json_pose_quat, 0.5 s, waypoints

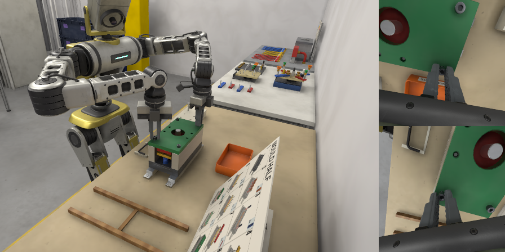R 406 -177 998, 0 0 -100, 82 57 0, 12. L 487 5 999, 0 0 -100, -9 100 0, 11. Base. Camera 832 -778 1436, -39 79 -47, 88 47 6
{"right": {"position": [0.406, -0.177, 0.998], "rotation": [0.000, 0.463, 0.886, 0.000], "gripper": 0.012}, "left": {"position": [0.487, 0.005, 0.999], "rotation": [0.001, 0.043, -0.999, 0.001], "gripper": 0.011}, "base": [0.000, 0.000, 0.000]}

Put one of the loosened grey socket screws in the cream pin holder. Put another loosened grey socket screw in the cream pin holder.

{"right": {"position": [0.405, -0.176, 1.003], "rotation": [0.001, -0.118, 0.993, 0.000], "gripper": 0.000}, "left": {"position": [0.488, 0.005, 1.003], "rotation": [-0.003, 0.600, -0.800, -0.001], "gripper": 0.000}}
